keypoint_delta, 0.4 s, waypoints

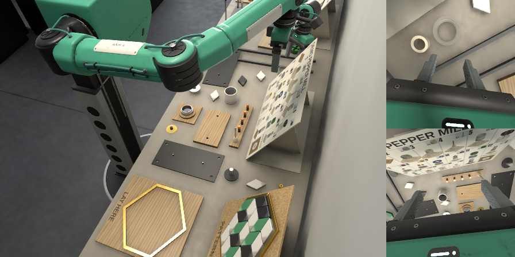R 213 645 814, 0 100 0, -37 0 -93, 110. L 349 893 1115, -19 98 -10, -49 0 87, 50. Base. Camera 975, -7 77 64, 100 10 0

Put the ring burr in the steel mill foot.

R500500499500500501500500501 L529520441502500501503500501 B500500500
